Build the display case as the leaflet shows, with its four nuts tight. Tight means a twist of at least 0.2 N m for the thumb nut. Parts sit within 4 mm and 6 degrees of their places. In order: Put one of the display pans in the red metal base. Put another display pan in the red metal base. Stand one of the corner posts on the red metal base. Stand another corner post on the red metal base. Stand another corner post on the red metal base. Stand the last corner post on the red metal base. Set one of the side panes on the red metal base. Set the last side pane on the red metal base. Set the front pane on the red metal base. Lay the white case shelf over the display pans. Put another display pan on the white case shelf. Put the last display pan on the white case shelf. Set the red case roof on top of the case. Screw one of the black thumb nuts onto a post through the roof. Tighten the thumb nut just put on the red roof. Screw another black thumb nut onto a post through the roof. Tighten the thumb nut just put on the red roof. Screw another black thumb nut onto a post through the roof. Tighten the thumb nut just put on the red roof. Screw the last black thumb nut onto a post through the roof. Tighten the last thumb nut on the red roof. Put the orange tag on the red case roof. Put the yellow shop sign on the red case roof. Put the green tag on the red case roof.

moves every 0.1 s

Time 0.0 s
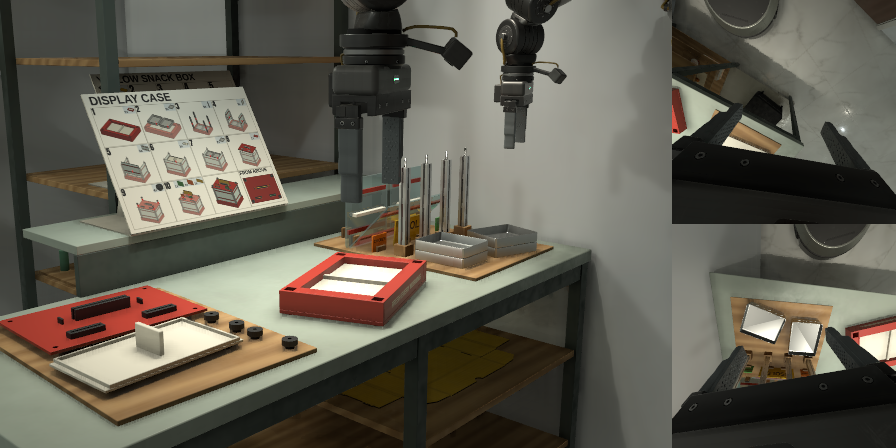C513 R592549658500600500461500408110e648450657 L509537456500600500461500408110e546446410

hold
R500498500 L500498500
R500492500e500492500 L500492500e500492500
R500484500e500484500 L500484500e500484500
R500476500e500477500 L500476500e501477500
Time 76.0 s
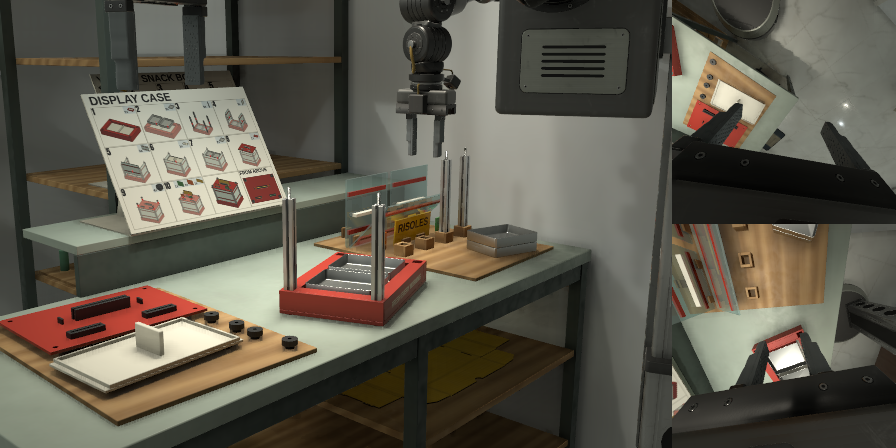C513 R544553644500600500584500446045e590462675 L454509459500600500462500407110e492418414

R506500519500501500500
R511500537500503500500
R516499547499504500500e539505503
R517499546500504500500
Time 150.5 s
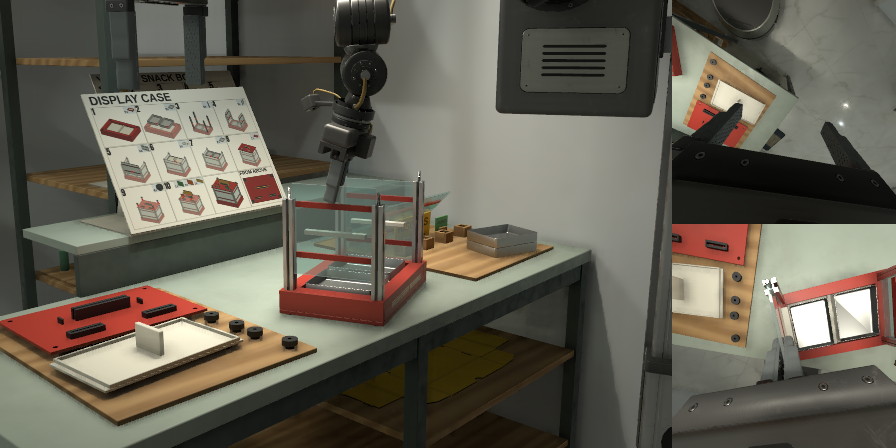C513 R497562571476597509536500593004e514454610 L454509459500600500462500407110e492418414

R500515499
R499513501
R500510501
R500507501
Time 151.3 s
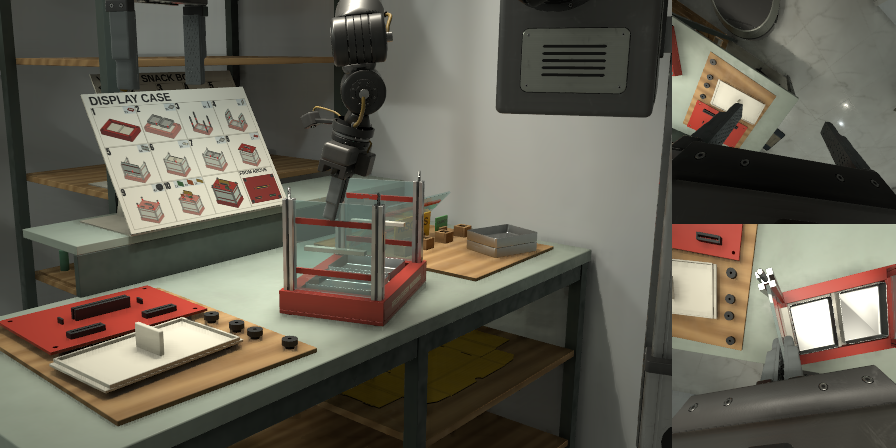C513 R497569571476597509536500593004e513460610 L454509459500600500462500407110e492418414

R501502500
hold
hold
R501500500
R501500500500500500526
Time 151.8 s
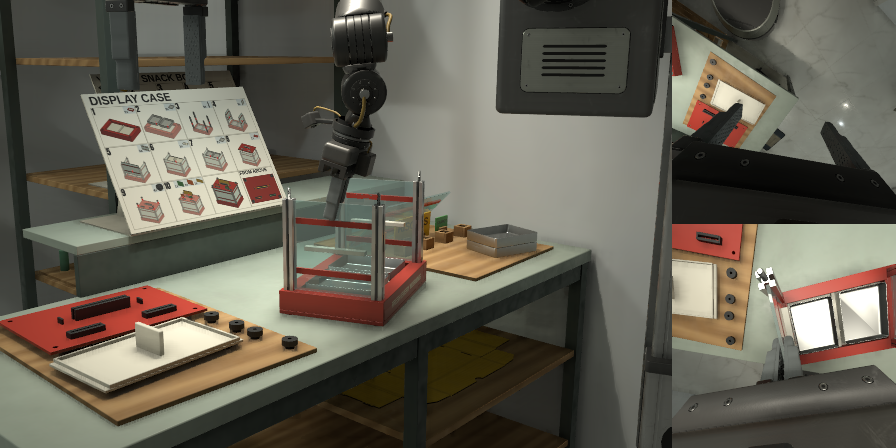C513 R497569571476597509536500593004e513461610 L454509459500600500462500407110e492418414

R501499501
hold
hold
R500500500
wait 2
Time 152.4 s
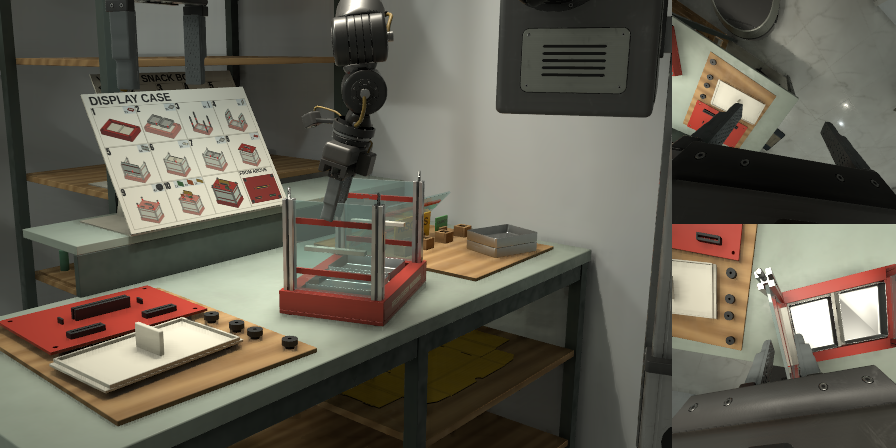C513 R497569571476597509536500593030e513460610 L454509459500600500462500407110e492418414

R501494499
R503487499
R504480498
R506476497
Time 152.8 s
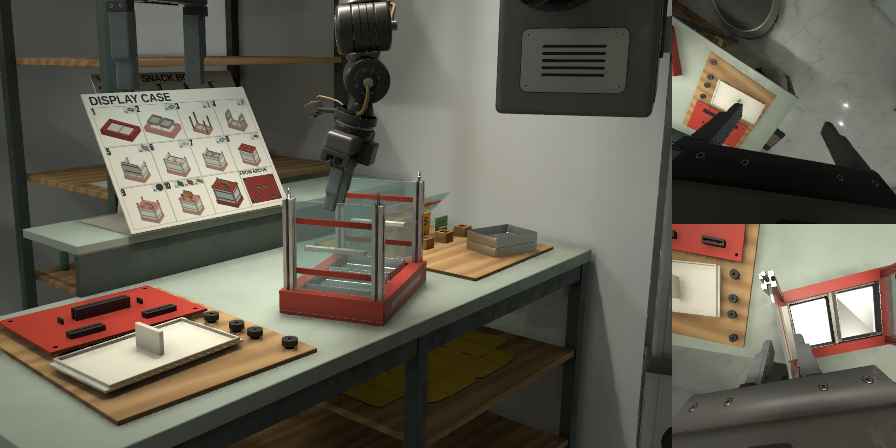C513 R498563570476597509536500593030e513457610 L454509459500600500462500407110e492418414

R507472497e505473497
R507470499500501500500e507470497
R508473502500502500500
R508477506500504501500
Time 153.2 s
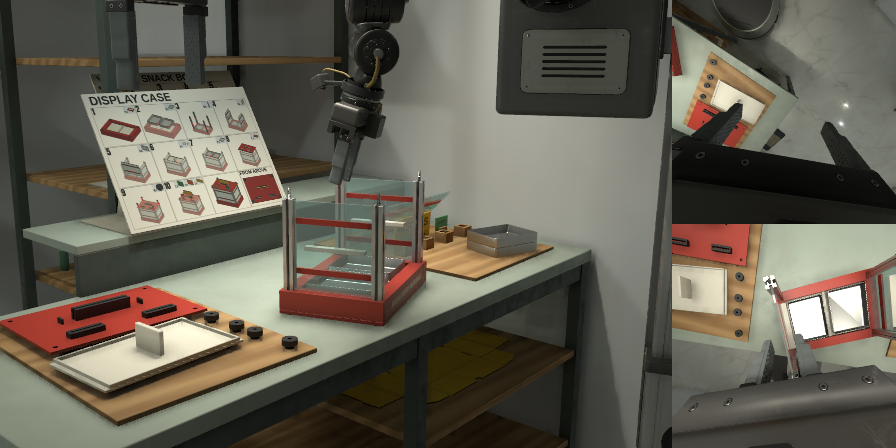C513 R500553570476596510537500593030e516446609 L454509459500600500462500407110e492418414

R509483512500506501500
R508488518500509501500
R508493524499511502500
R508495528499513503500
